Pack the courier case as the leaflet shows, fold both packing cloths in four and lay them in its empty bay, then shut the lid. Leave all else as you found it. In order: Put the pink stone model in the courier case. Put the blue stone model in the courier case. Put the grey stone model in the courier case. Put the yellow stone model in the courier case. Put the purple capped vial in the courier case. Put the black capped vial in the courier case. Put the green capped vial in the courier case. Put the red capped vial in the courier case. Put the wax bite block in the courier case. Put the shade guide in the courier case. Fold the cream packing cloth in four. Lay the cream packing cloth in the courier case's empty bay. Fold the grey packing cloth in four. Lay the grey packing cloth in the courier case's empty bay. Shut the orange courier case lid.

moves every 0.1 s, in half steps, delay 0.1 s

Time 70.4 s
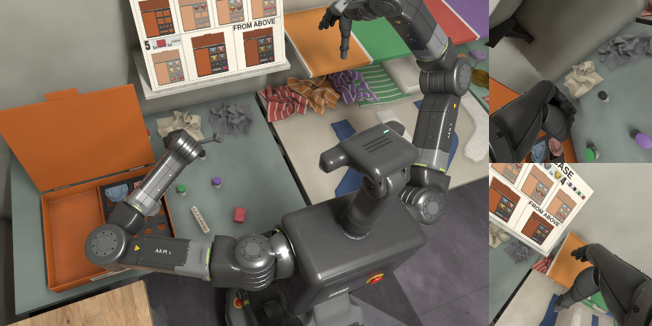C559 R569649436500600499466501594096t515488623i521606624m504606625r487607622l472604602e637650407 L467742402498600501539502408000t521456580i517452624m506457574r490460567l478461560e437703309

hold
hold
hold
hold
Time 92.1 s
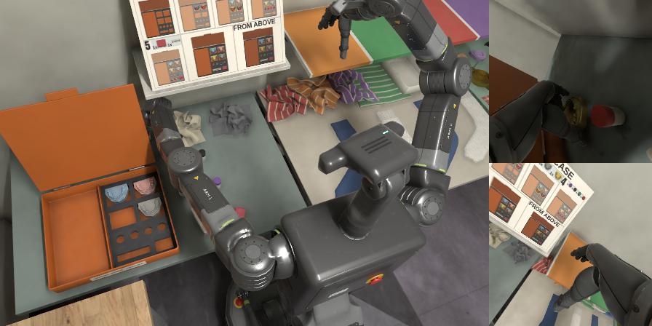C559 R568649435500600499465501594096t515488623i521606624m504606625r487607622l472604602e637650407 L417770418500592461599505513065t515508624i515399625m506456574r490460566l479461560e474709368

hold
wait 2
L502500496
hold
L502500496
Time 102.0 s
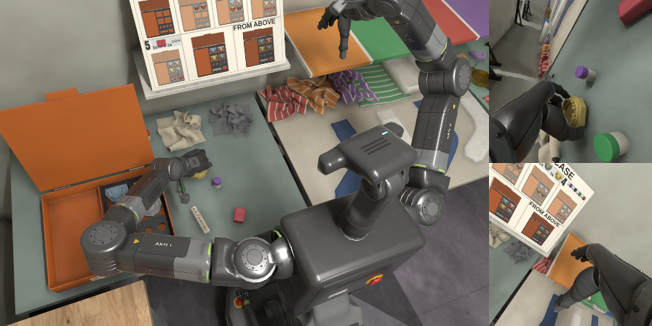C559 R568649435500600499465501594096t515488623i521606624m504606625r487607622l472604602e636650407 L476769401486592536411505454044t516495625i515414625m506455563r490458556l478459551e436696308

L502506498
hold
hold
hold
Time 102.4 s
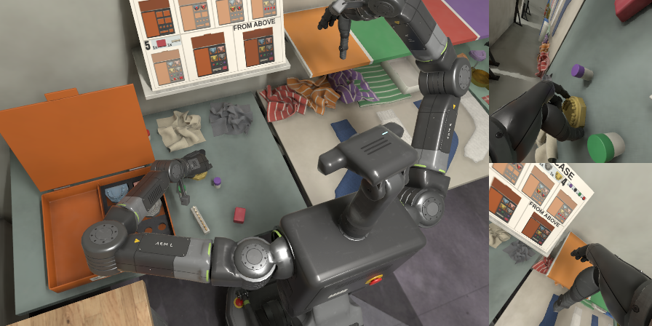C559 R568648435500600499465501594096t515488623i521606624m504606625r487607622l472604602e636650407 L476771401486592536411505454044t516495625i515414625m506455563r490458556l478459551e436696308

Lt501486500i501514500
Lt499500500i500501500
Lt500501500i500499500
Lt500501500i500499500
Lt500501500i500498500
Lt500502500i500498500
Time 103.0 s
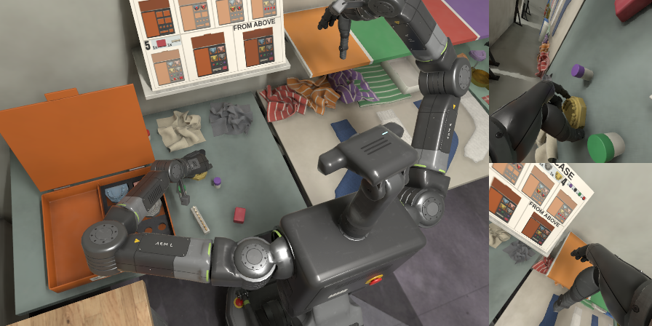C559 R568648435500600499465501594096t515488623i521606624m504606625r487607622l472604602e636650407 L476771401486592536411505454048t515497625i516412625m506455563r490458556l478459551e436696308

Lt500506500i500493500m500501504r500500503l500501501
Lt500505500i500494500m500501507r500501504l501502505
Lt500502500m500502508r501503504l500501504
Lm500500506r500501505
Lm500500504l500500502
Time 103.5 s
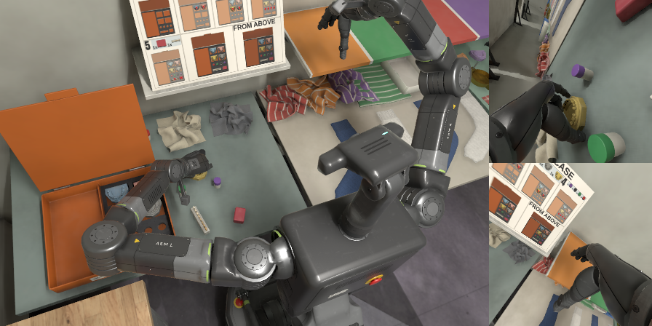C559 R568649435500600499465501594096t515488623i521606624m504606625r487607622l472604602e636650407 L476771401486592536411505454056t515502625i516406626m506457569r490459560l478460555e436696308

Lm500499503r500500504
Lr500500502l500500502
Lr500500502l501500502
Lr500500502
L502488498500498500500
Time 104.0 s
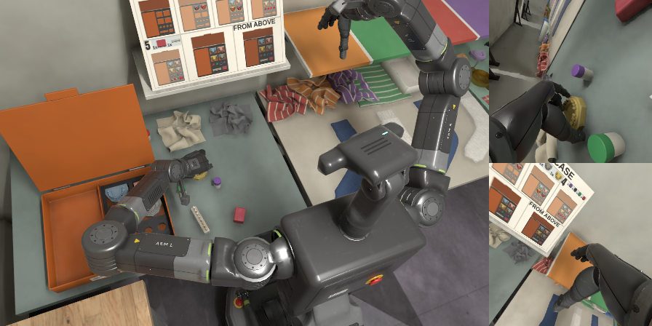C559 R568649435500600499465501594096t515488623i521606624m504606625r487607622l472604602e636650407 L476771401486592536411505454055t515501625i516405626m506456574r490460565l478460557e436696308

L502472500498494500500l500500501
L502460500496492498500
L502454500496492498500e500480496
L502456498496490498500e500476496
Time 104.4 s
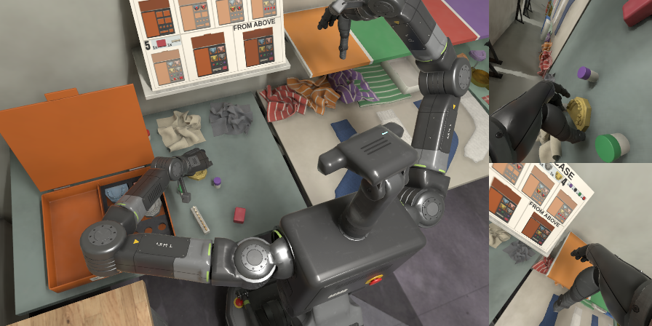C559 R568648435500600499465501594096t515488623i521606624m504606625r487607622l472604602e636650407 L476766401486593534413505451055t515501625i516405626m506456574r490460566l478460559e436695307

L504460498496488498500l501501501e500480496
L504472498496482498500
L502482500496474496500
L502492498496468494500
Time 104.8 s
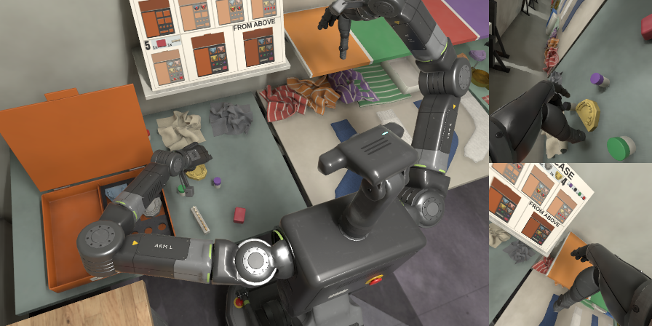C559 R568649435500600499465501594096t515488623i521606624m504606625r487607622l472604602e636650407 L476759401484594530418505442055t515501625i516405626m506456574r490460566l479461560e436690306

L504496498496466494500
L504496500494464494500
L504494500494464494500
L504494498496464494500
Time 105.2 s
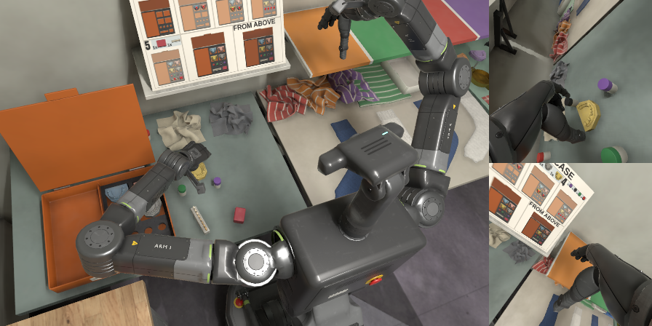C559 R568648435500600499465501594096t515488623i521606624m504606625r487607622l472604602e636650407 L476758400482596523435506424055t515501625i516405626m506456574r490460566l479461560e436689306

L504494498496464494500
L502496498496466494500
L502496500496466494500
L502494500494464494500
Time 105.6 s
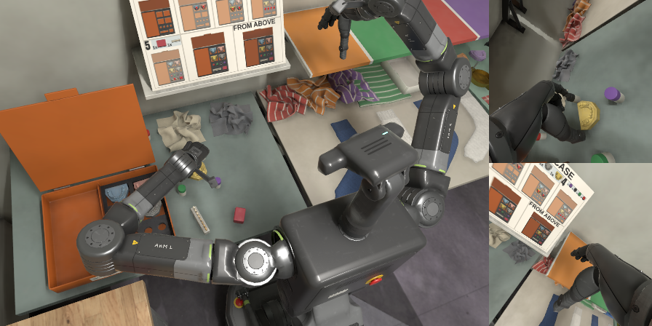C559 R568648435500600499465501594096t515488623i521606624m504606625r487607622l472604602e636650407 L476757400482597515457506410055t515501625i516405626m506456574r490460566l479461560e436690306

L504496500494464494500
L504496500496464496500e501496518
L502496500496466496500
L502496500496466494500
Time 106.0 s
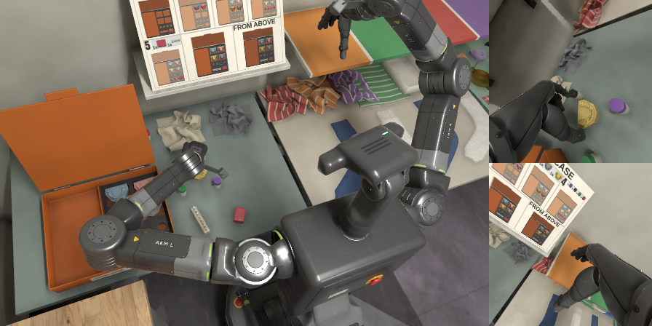C559 R568649435500600499465501594096t515488623i521606624m504606625r487607622l472604602e636650407 L477757400483598507483504402055t515501625i516405626m506456574r490460566l479461560e436691310

L502498500496464494500
L504498498498464494500
L504500498500464494500
L502500500502466496500
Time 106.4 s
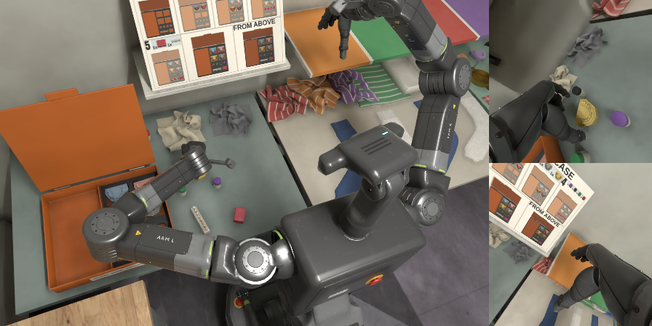C559 R568649435500600499465501594096t515488623i521606624m504606625r487607622l472604602e636650407 L477757400487599501509502400055t515501625i516405626m506456574r490460566l479461560e437691314

L502500498502466496500
L502500498502466494500e505500520
L502500498502466494500
L502500498502464496500
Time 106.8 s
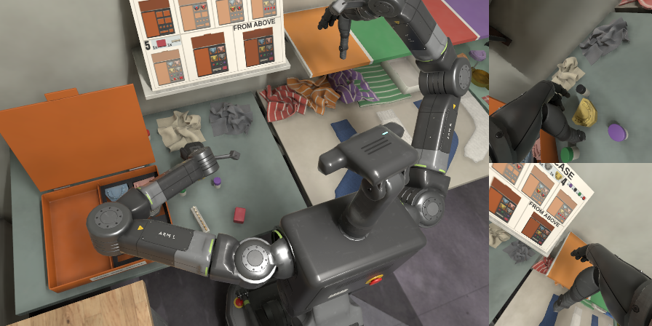C559 R568648435500600499465501594096t515488623i521606624m504606625r487607622l472604602e636650407 L477757401491600500534503406055t515501625i516405626m506456574r490460566l479461560e438692318

L504502498502464496500
L502502498502464496500
L502500498502466496500
L502500498502466494500e508498527
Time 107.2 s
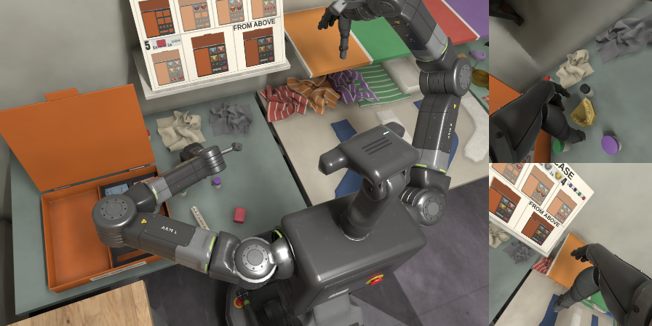C559 R568649435500600499465501594096t515488623i521606624m504606625r487607622l472604602e637650407 L477758400495600500558503418055t515501625i516405626m506456574r490460566l479461560e439694324

L502500500502464494500
L500500500502472496500
hold
hold
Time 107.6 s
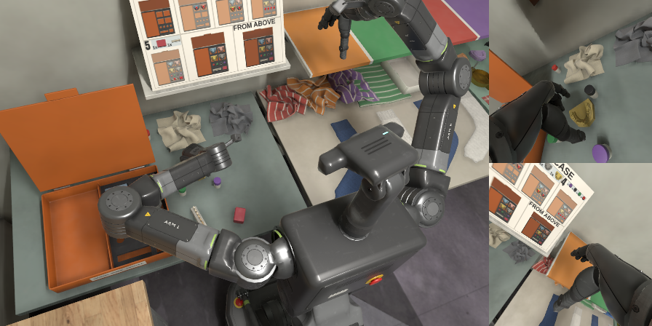C559 R568648435500600499465501594096t515488623i521606624m504606625r487607622l472604602e636650407 L478759401499600501575502434055t515501625i516405626m506456574r490460566l479461560e441694329

hold
L502512500498498500500i500501500
L500524502500496500500t500493501i500507501m500500499r500500499l500500499
L500530502t500498500i500502500m500500501r500500499l500499500
